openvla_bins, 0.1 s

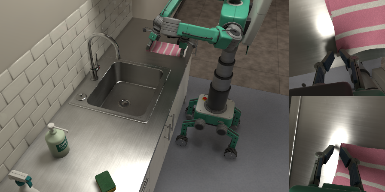R 28 -359 1970, -39 74 55, 31 -45 84, 16. L 270 -297 1913, -3 66 75, 32 -70 63, 16. Base. Camera 1124, -1 -73 -69

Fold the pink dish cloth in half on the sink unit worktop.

128 128 128 128 128 128 36 128 128 128 128 128 128 36 128 128 128
